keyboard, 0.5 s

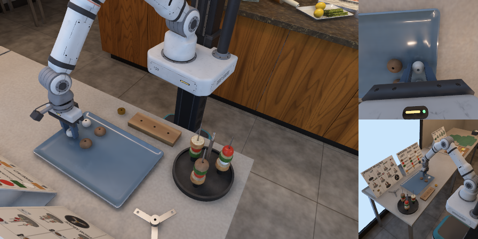R -317 678 592, 0 100 0, -88 0 48, 31. Base. Camera 708, 7 70 71, 99 -10 0

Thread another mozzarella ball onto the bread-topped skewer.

> d33 r61 s6 x4
